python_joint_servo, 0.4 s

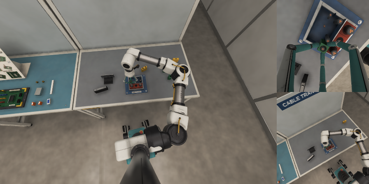R joints 95 31 -85 91 -90 95 68, 543 -51 82, 2 0 -100, -99 13 -2, 29, tips 0 -19 199, 19 10 199, -20 10 199. Torso joints 305. Base. Camera 96 -19 944, 35 -8 -93, -23 -97 0
arm.servo_j([1.656, 0.541, -1.478, 1.594, -1.577, 1.661, 1.184])
arm.gripper.move(0.029)
arm.move_thumb(0.000, -0.019, 0.199)
arm.move_index(0.019, 0.010, 0.199)
arm.move_middle(-0.020, 0.010, 0.199)
torso.move(0.305)
base.move(0.000, 0.000, 0.000)

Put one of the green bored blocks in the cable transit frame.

arm.servo_j([1.649, 0.541, -1.481, 1.597, -1.584, 1.654, 1.187])
arm.gripper.move(0.014)
arm.move_thumb(0.000, -0.018, 0.199)
arm.move_index(0.011, 0.009, 0.197)
arm.move_middle(-0.012, 0.009, 0.197)
